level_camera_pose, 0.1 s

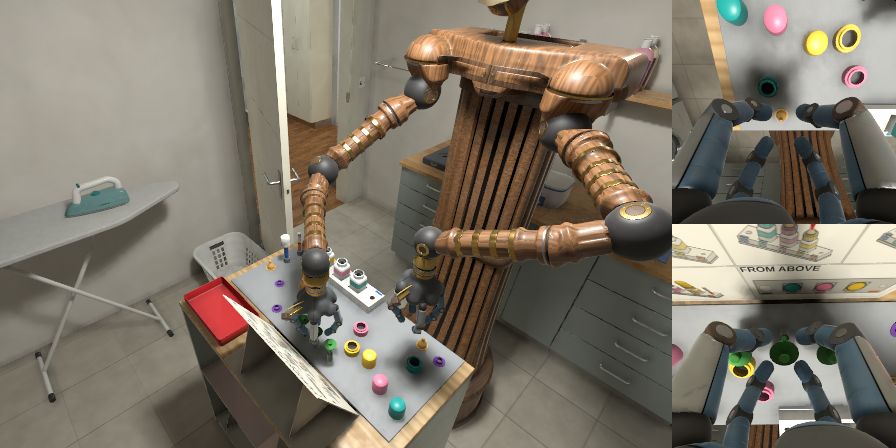R -43 967 794, 0 100 0, 6 0 100, 49, tips 0 -35 179, 34 0 179, 0 35 179, -35 0 179. L 250 864 760, 0 100 0, -100 0 5, 50, tips 0 35 179, 35 0 179, 0 -35 179, -35 0 179. Base. Camera 1058, 1 57 82, 100 -2 0
R489742448500600500506500600049t500500500i500500500m500500500r500500500 L562716440500600500400500505050t500500500i500500500m500500500r500500500 B500500500

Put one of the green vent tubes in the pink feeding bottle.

R489742448500600500506500600047t500502500i498500500m500497500r502500500
